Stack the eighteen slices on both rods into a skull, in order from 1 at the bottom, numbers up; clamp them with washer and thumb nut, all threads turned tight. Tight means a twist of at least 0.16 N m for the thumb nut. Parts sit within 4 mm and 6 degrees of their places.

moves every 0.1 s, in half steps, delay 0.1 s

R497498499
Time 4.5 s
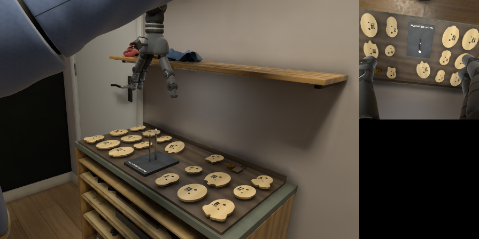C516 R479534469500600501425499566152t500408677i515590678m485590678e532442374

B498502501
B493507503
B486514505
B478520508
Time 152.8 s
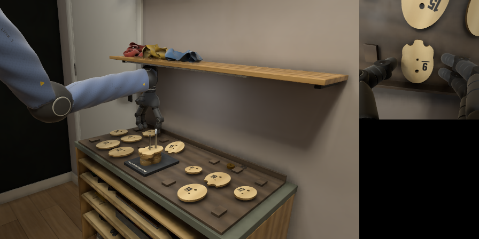C516 R468598543500600500424500565079t500448677i515550678m485550678e406541431

hold
hold
hold
hold
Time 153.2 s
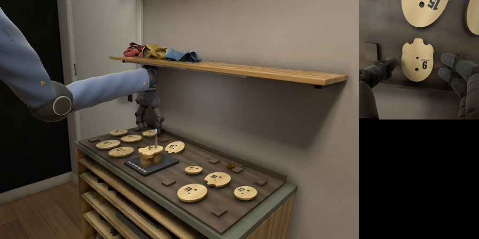C516 R468598543501600500424500565079t500448677i515550678m485550678e407541432

R505504502
R510508502
R506510499
R500512500
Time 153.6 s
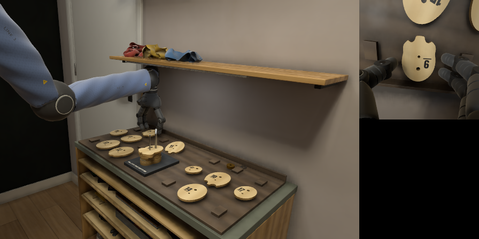C516 R470599544500600500424501565079t500448677i515550678m485550678e408540432

R497514499
R497510499
R497504499
hold
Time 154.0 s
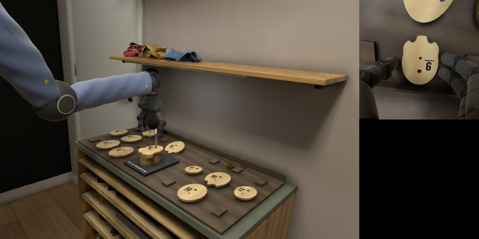C516 R470602543500600500424500565079t500448677i515550678m485550678e410540431

hold
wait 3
R498498501
hold
hold
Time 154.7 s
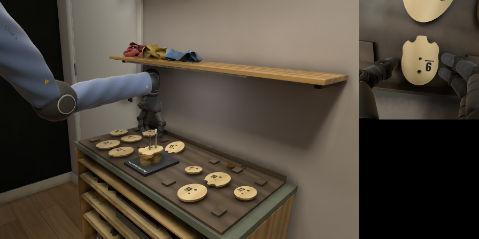C516 R470603544500600500424500565079t500448677i515550678m485550678e410540431

hold
R495498498t500505500i500495500m500495500
hold
R495498498t500505500i500495500m500495500
Rt500505500i500495500m500495500
Rt500505500i500495500m500495500
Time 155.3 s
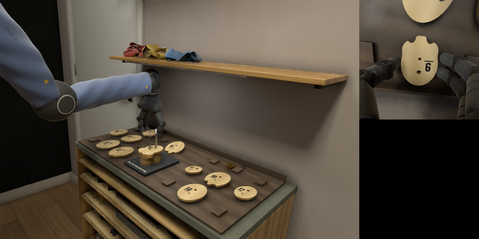C516 R470603544500600500424500565072t500452677i515548678m485546678e409540431

Rt500505500i500495500m500495500
Rt500500499i500495500m500501500
R497496499500500500500t500499500i500495500m500501500
Ri500495500
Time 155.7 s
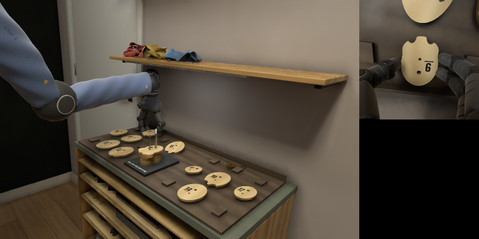C516 R470603543500600500424500565066t500455677i515544678m485544678e409540431

Rt500503500i500499500m500498500
Rt500510498i500496499m500494499
Rt500515497i500492498m500490498
Rt500515497i500490498m500489498
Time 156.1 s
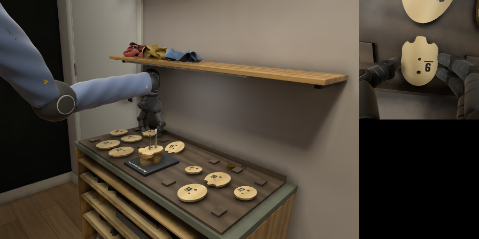C516 R470603543500600500424500565064t500456676i515542678m485543678e409540431

Rt500515497i500488498m500488498
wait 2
R497484499
R497474499
R497472499
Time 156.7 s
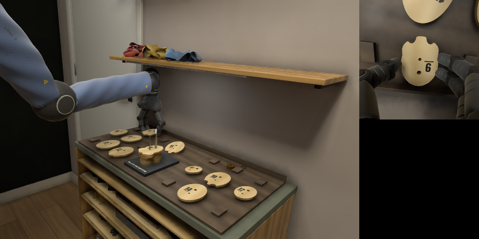C516 R470601543500600500424500565063t500457676i515542678m485542678e409540432

R497480499
R497488499
hold
hold
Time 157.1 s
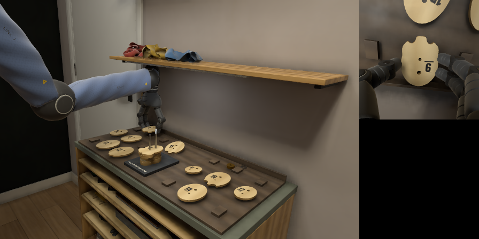C516 R469598543500600500424500565063t500457676i515542678m485542678e408540432

hold
B493501500
B481504500
B468507500
B457510500
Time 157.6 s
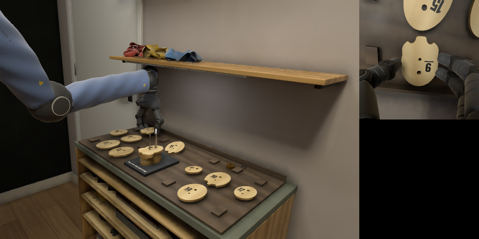C516 R467599540500600500424500565063t500457676i515542678m485542678e405540429

B447512500
B441513500
B439514500
B440513500
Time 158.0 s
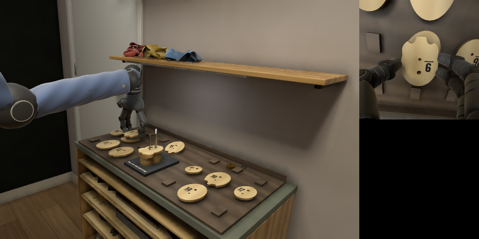C516 R449598522500600500424500565063t500457676i515542678m485542678e390541413

B445512500
B453511500
B463508500
B475505500
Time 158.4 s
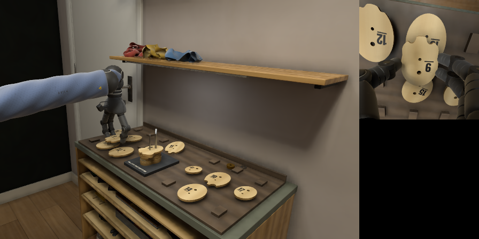C516 R434598506500600500424500565063t500457676i515542678m485542678e375540396

hold
hold
hold
hold
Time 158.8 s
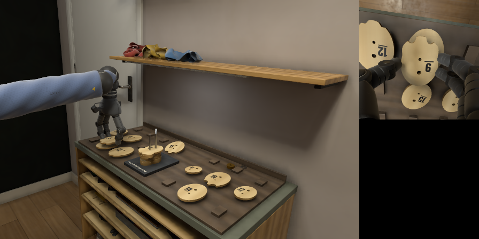C516 R432598503500600500424500565063t500457676i515542678m485542678e371539392

hold
hold
hold
hold
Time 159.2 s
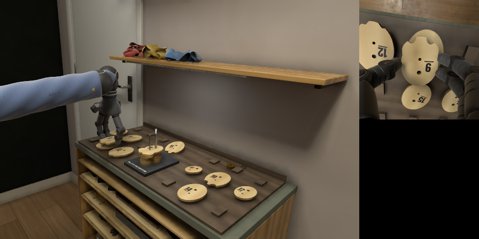C516 R431598502500600500424500565063t500457676i515542678m485542678e370540391

hold
R507484492
R517468481
R530452470
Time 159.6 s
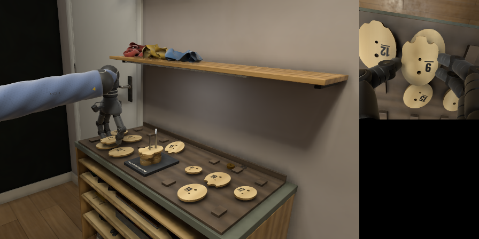C516 R433597501500600500424500565063t500457676i515542678m485542678e370540391

R542442462
R551432458500502500500
R556428455
R560426454497504499500
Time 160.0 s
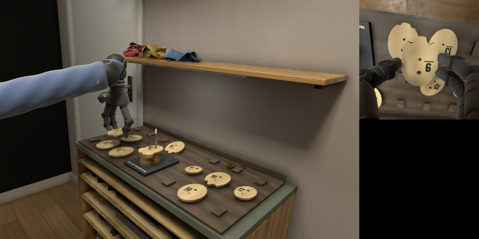C516 R441586494500600501425499566063t500457676i515542678m485542678e369540392

R559428452497504499500
R560438449
R564448448497504499500
R567464446
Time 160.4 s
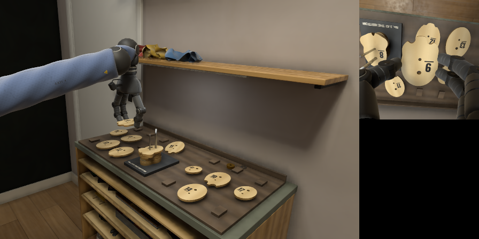C516 R454572484500600501426499567063t500457676i515542678m485542678e372538393

R567478446497504499500
R564490448
R557494453500502500500
R547498460500504500500
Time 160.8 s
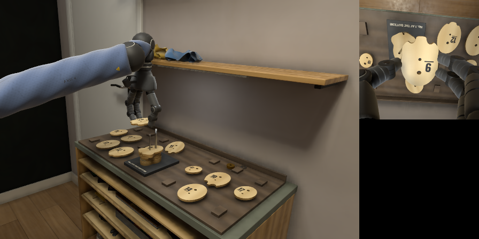C516 R471568472499600500428500569063t500457676i515542678m485542678e379537392

R535500470
R520506482
R509508491
R500504496499500498500
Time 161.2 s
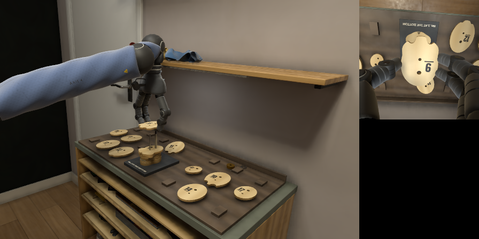C516 R478569466499600500429499570063t500457676i515542678m485542678e383536390

hold
R496498500
hold
hold
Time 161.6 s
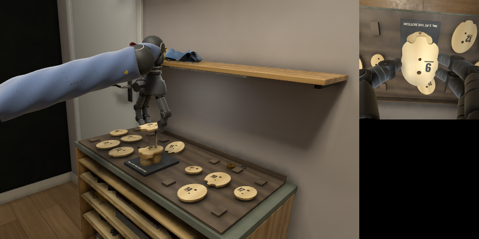C516 R478570466500600500429500570063t500457676i515542678m485542678e383537389

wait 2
R496498497
R498502496
R496506497
R497506499
R497506499
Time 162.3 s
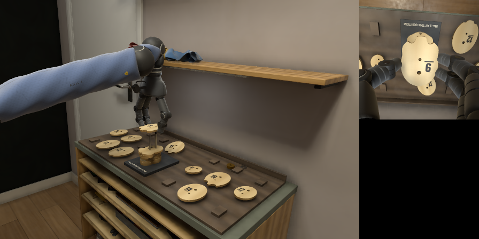C516 R478571465500600500429500570063t500457676i515542678m485542678e383537388

R497504499
hold
hold
hold
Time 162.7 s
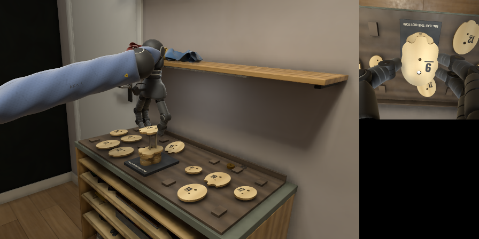C516 R478573466500600500429500570063t500457676i515542678m485542678e383537387

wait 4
R497504499
R496514497
R496518497
R497520499
R497532499502502499500
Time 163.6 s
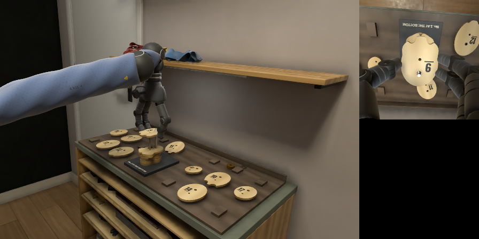C516 R478576465500600499429500570063t500457676i515542678m485542678e384538386

R497544499
R497548499
R497544499
R497532499
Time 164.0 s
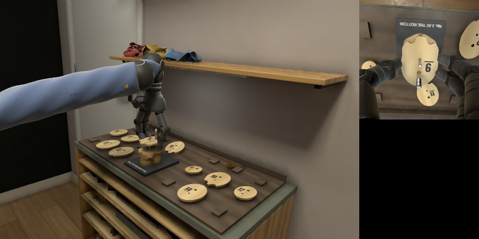C516 R478585465500600500430500571063t500457676i515542678m485542678e385540383

R497518499
R497506499
hold
hold
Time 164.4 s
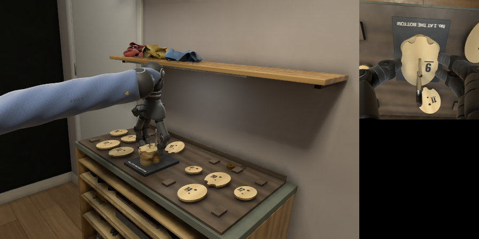C516 R478590465500600500430500571063t500457676i515542678m485542678e385541380

Rt500511499i500491499m500491499
Rt500504500i500497500m500497500
Rt500499500i500501500m500501500
Rt500498500i500502500m500502500
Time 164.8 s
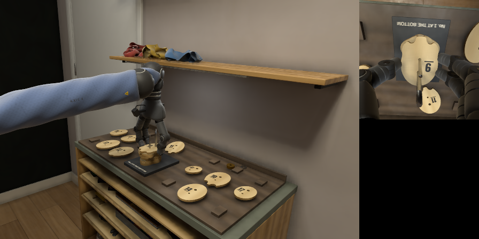C516 R478590465500600500430500571064t500456677i515542678m485543678e385541380

Rt500497500i500503500m500503500
Rt500496500i500504500m500504500
Rt500492500i500508500m500508500
hold
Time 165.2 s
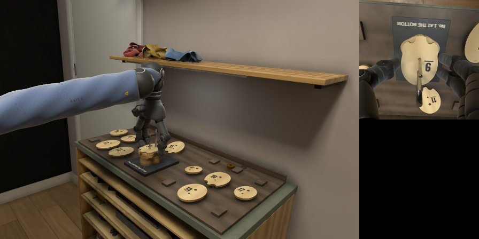C516 R478590465500600500430500571070t500453677i515545678m485546678e385541380

hold
Rm500502500
R497492499
R497478499
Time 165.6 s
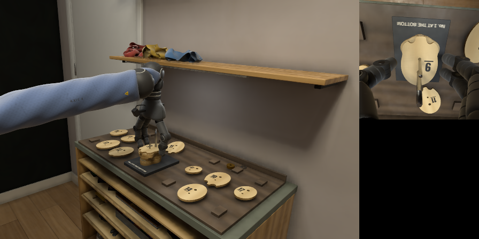C516 R478590465500600500430500571083t500447676i515552678m485552678e385541380

R497460499
R497436499
R496420500
R496418500
